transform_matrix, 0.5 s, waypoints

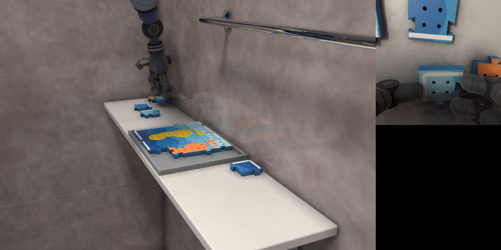R 836 246 35, 15 6 -99, 0 100 6, 41, tips 0 -33 159, 15 35 161, -15 26 158. Base. Camera 393 -1073 403, 36 87 -33, 92 -38 0
matrix: -0.989 -0.003 0.151 0.836 0.006 0.998 0.058 0.246 -0.151 0.058 -0.987 0.035; gripper: 0.041; thumb: 0.000 -0.033 0.159; index: 0.015 0.035 0.161; middle: -0.015 0.026 0.158
base: 0.000 0.000 0.000

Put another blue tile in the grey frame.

matrix: -0.968 -0.186 0.168 0.815 -0.171 0.980 0.100 0.197 -0.183 0.068 -0.981 0.048; gripper: 0.024; thumb: 0.000 -0.023 0.155; index: 0.015 0.024 0.157; middle: -0.015 0.022 0.157
base: 0.000 0.000 -0.001
